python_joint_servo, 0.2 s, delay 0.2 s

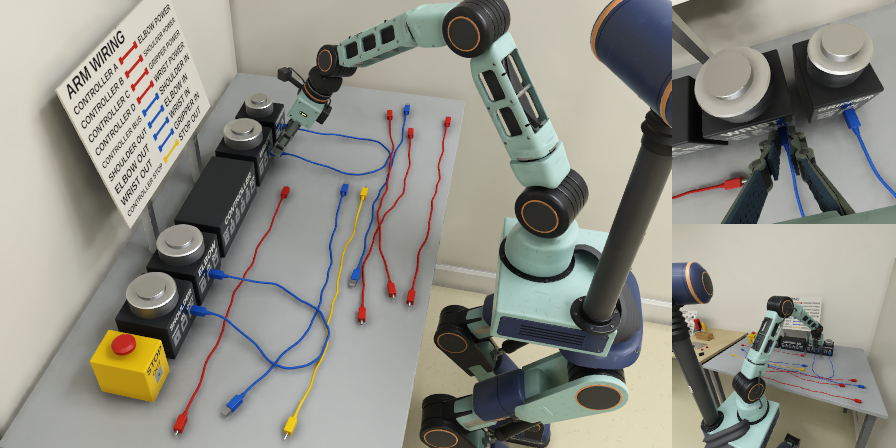R joints 23 29 -1 97 27 29 -45, 634 -204 58, 50 0 -87, 0 -100 0, 13. Torso joints 206. Base. Camera 188 1059 1055, 17 -71 -68, -97 -24 0
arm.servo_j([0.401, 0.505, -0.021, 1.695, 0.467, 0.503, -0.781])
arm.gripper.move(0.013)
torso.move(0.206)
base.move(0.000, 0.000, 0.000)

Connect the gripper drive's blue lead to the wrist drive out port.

arm.servo_j([0.403, 0.504, -0.020, 1.697, 0.468, 0.501, -0.783])
arm.gripper.move(0.027)
